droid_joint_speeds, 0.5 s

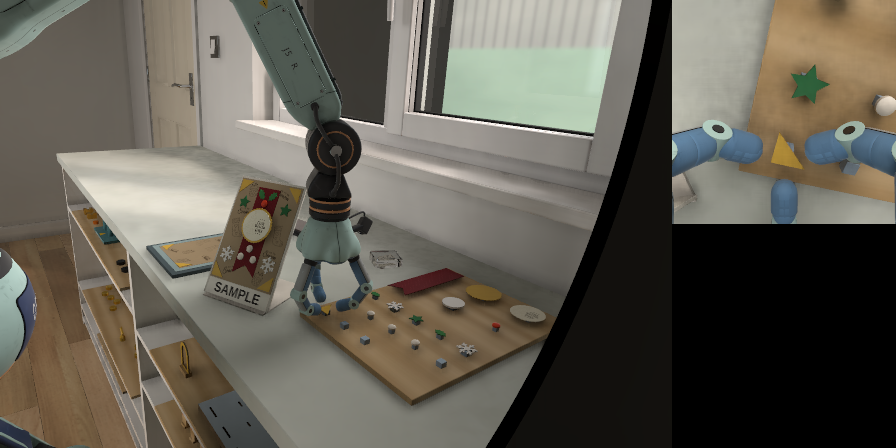R joints 22 41 103 7 28 76, 434 -191 19, 0 0 -100, -23 -97 0, 31, tips 0 -24 133, 20 12 132, -20 12 133. Torso joints 258. Base. Camera 60 -740 373, 55 78 -31, 83 -56 4

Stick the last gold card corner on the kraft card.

[0.00, 0.01, -0.01, 0.00, -0.01, 0.00, 0.85, 0.000, 0.012, -0.001, -0.008, -0.006, 0.000, 0.008, -0.006, 0.001, 0.000, 0.000, 0.000, 0.000]
